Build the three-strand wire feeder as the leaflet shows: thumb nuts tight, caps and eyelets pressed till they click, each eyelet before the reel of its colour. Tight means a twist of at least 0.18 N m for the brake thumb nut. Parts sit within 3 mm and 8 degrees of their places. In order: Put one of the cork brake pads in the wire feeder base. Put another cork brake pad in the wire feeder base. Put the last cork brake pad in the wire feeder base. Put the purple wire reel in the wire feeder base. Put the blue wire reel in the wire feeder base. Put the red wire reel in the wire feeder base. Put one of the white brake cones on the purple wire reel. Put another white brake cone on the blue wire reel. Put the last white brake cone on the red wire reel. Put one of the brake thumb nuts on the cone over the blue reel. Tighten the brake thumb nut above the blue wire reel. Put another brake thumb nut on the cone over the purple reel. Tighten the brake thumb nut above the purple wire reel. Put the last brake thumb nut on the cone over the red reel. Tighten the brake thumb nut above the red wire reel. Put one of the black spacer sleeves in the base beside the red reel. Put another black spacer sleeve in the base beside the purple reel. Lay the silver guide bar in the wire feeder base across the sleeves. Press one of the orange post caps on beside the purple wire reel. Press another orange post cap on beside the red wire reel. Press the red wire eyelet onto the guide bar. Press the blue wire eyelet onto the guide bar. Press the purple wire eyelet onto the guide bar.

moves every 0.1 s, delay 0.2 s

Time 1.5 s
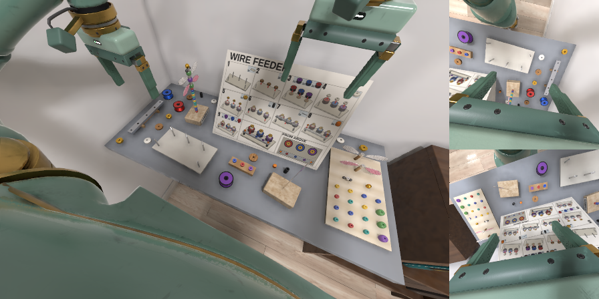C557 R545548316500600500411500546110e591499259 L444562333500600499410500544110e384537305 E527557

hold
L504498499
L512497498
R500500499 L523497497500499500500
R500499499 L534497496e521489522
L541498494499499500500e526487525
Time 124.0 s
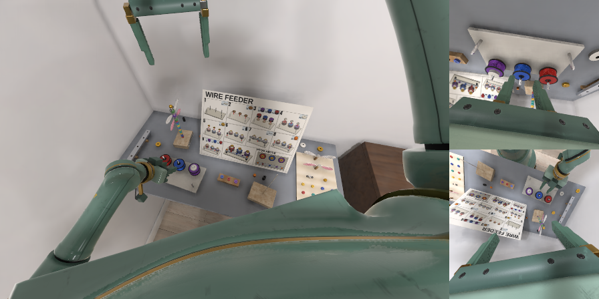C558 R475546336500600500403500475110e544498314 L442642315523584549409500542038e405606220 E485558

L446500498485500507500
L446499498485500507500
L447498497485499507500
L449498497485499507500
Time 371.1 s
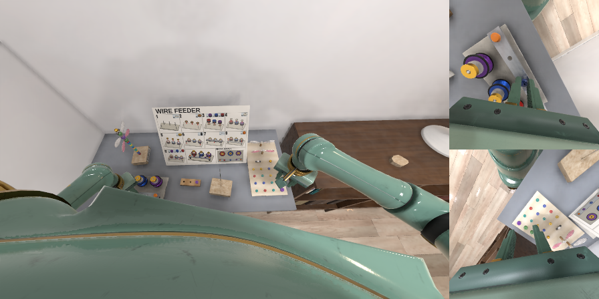C559 R555636295501600500421500561036e613584252 L402667291501600500430501428013e385586226 E512559

L500502500
L500503501
L500504501
L500503500
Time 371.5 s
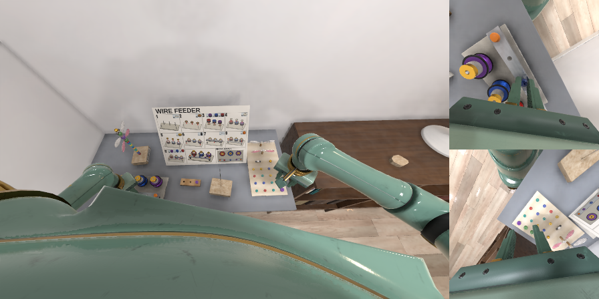C559 R555636295501600500421500561036e613584252 L402668291501600500430501428013e385586226 E512559

L500504499
hold
hold
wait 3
L500503499
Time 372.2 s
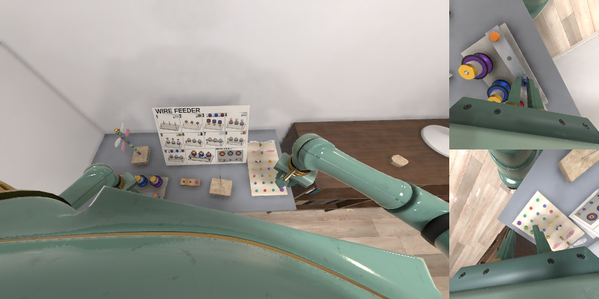C559 R555636295501600500421500561036e613584252 L402669291500600500430501428013e385587226 E512559

L500502499500500500515
L500501500500500500512
hold
hold
L500498499
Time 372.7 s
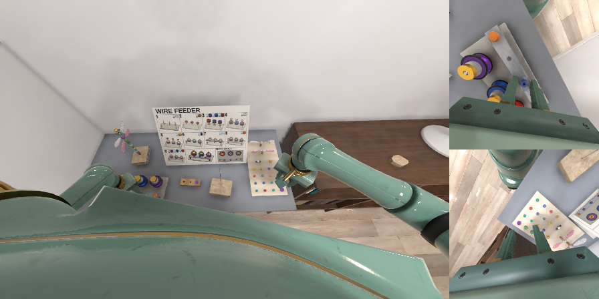C559 R555636295501600500421500561036e613584252 L402669291500600500430501428025e385587226 E512559

L500492499
L501486500
L507484502500501500500
L516486504499501500506
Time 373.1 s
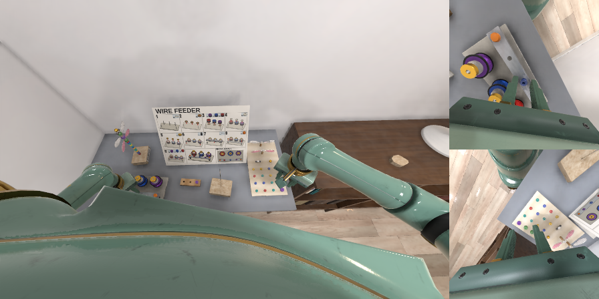C559 R555636295501600500421500561036e613584252 L402667291500600500430501428025e385586226 E512559

L530489507499502500500
L541491510500502500500
L548492513500503500500
L551494515500503499500e521526523
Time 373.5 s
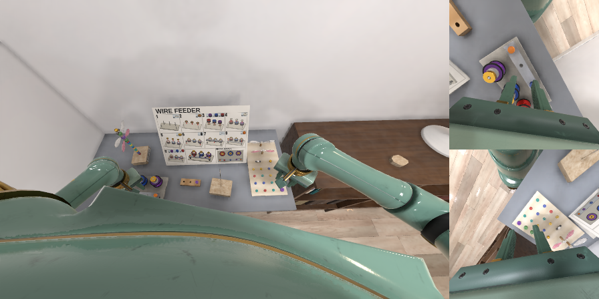C559 R555636295501600500421500561036e614584252 L412661293500600500429500430031e384586228 E512559

L552497514500503499500e528528522
L553500512
L553505512500502500500
L552510512500503500500
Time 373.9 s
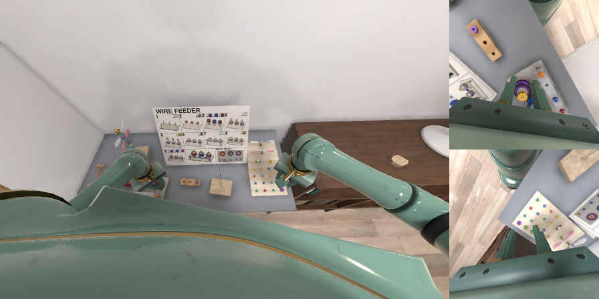C559 R555636295501600500421500561036e613584252 L434659299500600500426500433031e393597238 E512559

L550514512500503499500
L548517512500503499500
L540519509
L531519506501502500500
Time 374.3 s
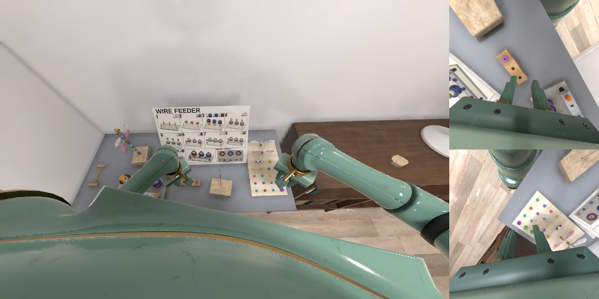C559 R555636295501600500421500561036e613584252 L456665305500600499423500436031e409607247 E512559

L518516504501502500500
L508512502
L502506500
L500502499
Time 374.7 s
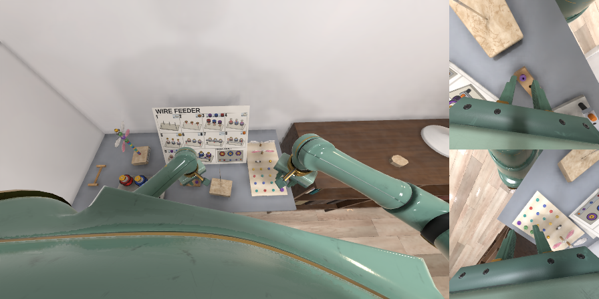C559 R555636295501600500421500561036e613584252 L468672307500600500422499438031e420611252 E512559

hold
hold
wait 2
L499503501
L499507501
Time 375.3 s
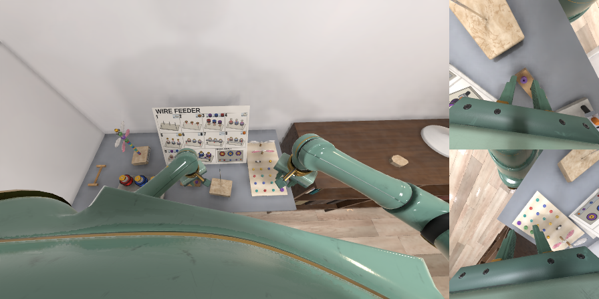C559 R555636295501600500421500561036e613584252 L468673307500600500422500438031e421611253 E512559

L500507500
L501505500500500499500
L500502500
L500501500
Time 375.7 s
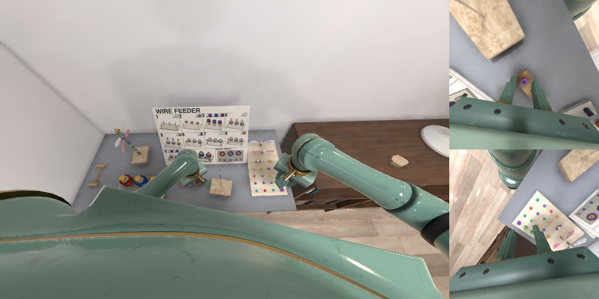C559 R555636295501600500421500561036e613584252 L468676308500600500422500438031e421611253 E512559

hold
L500500500
L500500500500500500469
hold
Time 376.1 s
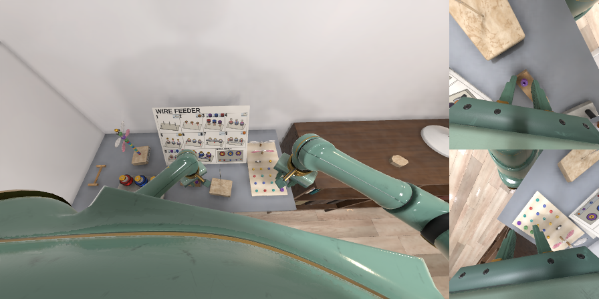C559 R555636295501600500421500561036e613584252 L468677308501600500422501438031e421611253 E512559

hold
hold
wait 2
L499492500
L498485500
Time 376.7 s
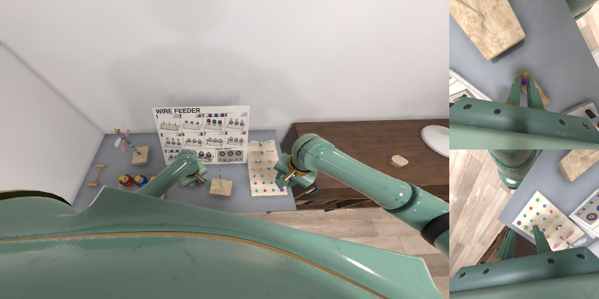C559 R555636295501600500421500561036e613584252 L468677308501600500422501438013e421611253 E512559

L494481499
L488479497
L476478493
L464478488
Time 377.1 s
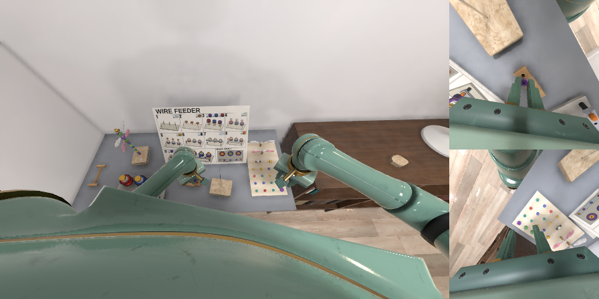C559 R555636295501600500421500561036e613584252 L467671308501600500422501438013e420611252 E512559

L455480485
L451484484
L449492484
L449498484
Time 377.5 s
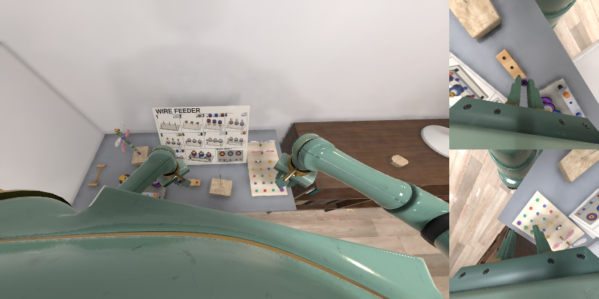C559 R555636295500600500421500561036e613584252 L453662303501600500422501438013e408607246 E512559

L449502484
L451506484
L458508486
L467509489
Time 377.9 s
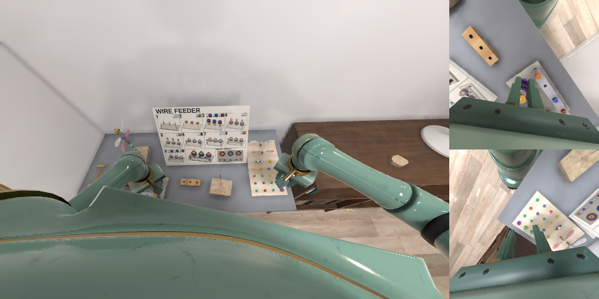C559 R555636295500600500421500561036e613584252 L428660295501600500422501438013e391595236 E512559

L479510492500500501500
L490510495
L496506497
hold
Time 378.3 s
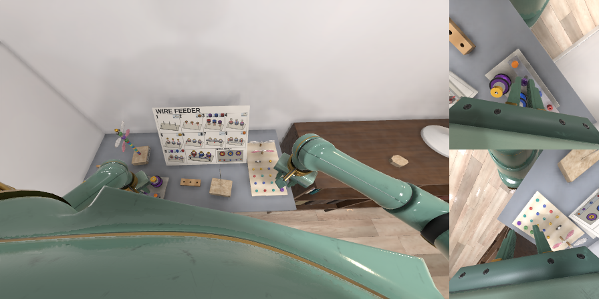C559 R555636295501600500421500561036e613584252 L416665291501600500422500438013e385587230 E512559

hold
hold
L502501500
L503502499
L502502499
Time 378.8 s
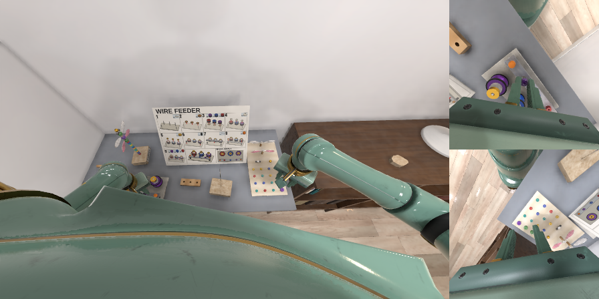C559 R555636295501600500421500561036e613584252 L415666291501600500422500438013e385587229 E512559

hold
hold
hold
L499501500
L498502499
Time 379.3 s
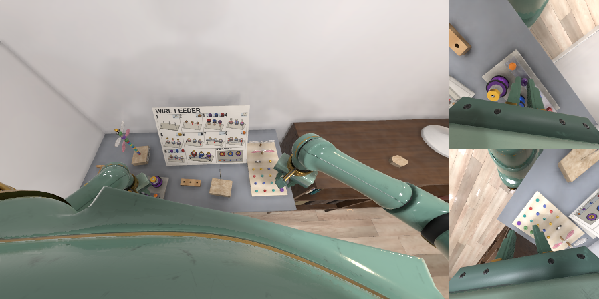C559 R555636295501600500421500561036e613584252 L416666291501600500422500438013e385588229 E512559

L499503500
L499503500
hold
hold
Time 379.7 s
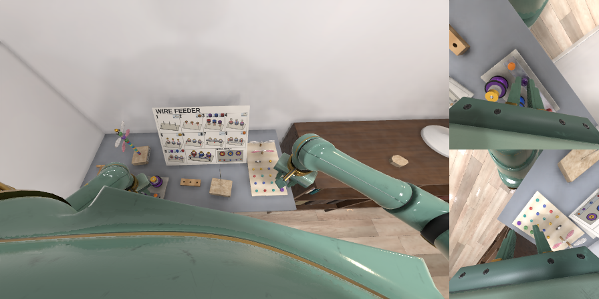C559 R555636295501600500421500561036e613584252 L415667291501600500422500438013e386588229 E512559

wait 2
L500501500
hold
L500502500
L500503500
L500504500
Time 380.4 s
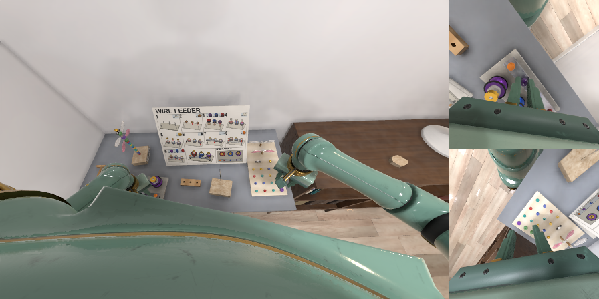C559 R555636295501600500421500561036e613584252 L415668291501600500422500438013e386589229 E512559

hold
L500503500
hold
hold
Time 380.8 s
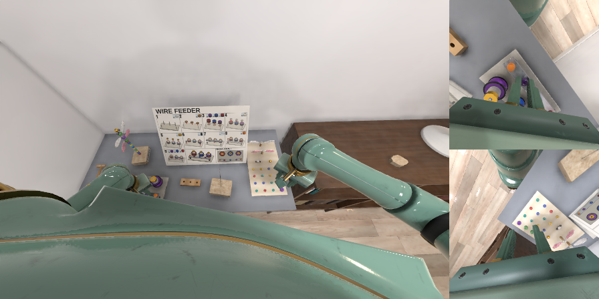C559 R555636295501600500421500561036e613584252 L415669291501600500422500438013e386589230 E512559

hold
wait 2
L500502499500500500515
L500502499500500500511
hold
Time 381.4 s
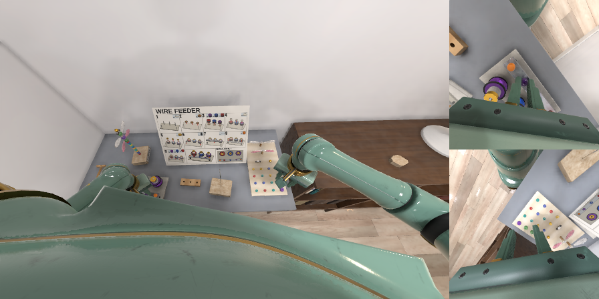C559 R555636295501600500421500561036e613584252 L415669291501600500422500438016e386589230 E512559

hold
L500498500
L500492500
L501484500
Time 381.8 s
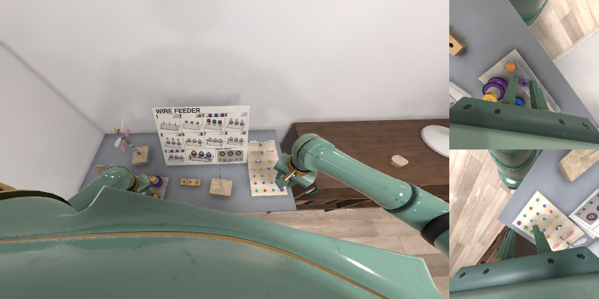C559 R555636295501600500421500561036e613584252 L415669291501600500422500438024e386589229 E512559

L505477500
L511473500
L521473500
L529476501
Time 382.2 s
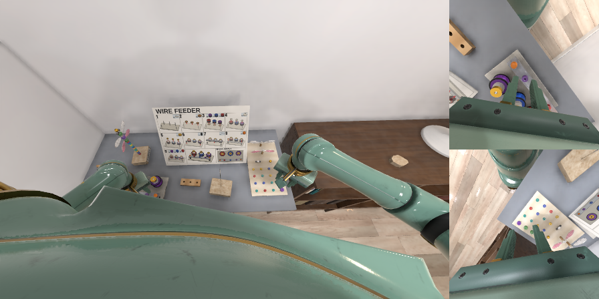C559 R555636295501600500421500561036e613584252 L417662291501600500422500438024e384587229 E512559

L530479501
L527481500
L520486500
L512491501
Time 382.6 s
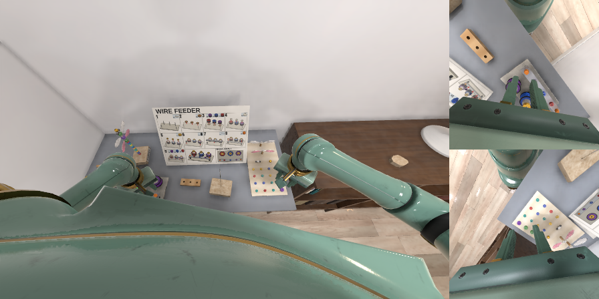C559 R555636295501600500421500561036e613584252 L428651291500600500422500438024e384588233 E512559

hold
L501499500
hold
hold
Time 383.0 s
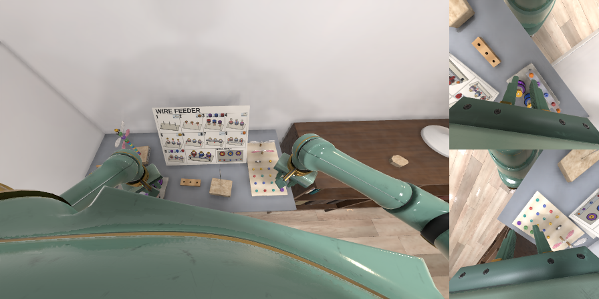C559 R555636295501600500421500561036e613584252 L433648291500600500422500438024e385590236 E512559

L502493503500500500540
L506487508500500500540
L511483517500501500525
L517481526e508510535
L520480530e512511541
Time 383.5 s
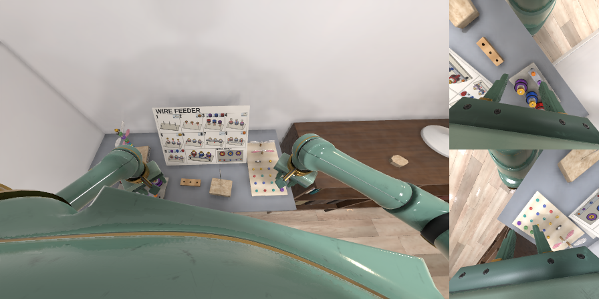C559 R555636295501600500421500561036e613584252 L435644294500600500421500438064e385590239 E512559

L521481529
L518484525
L514487520
L509490514
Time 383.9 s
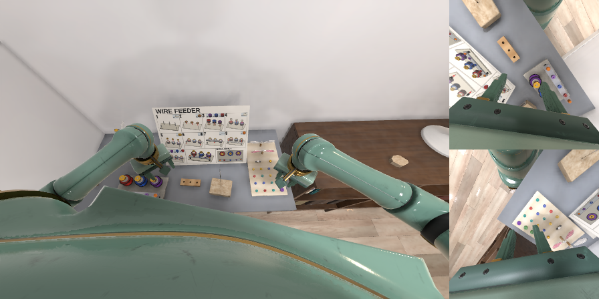C559 R555636295501600500421500561036e613584252 L443636306500600500421500439070e389593256 E512559

L506494509
L503497504
hold
hold
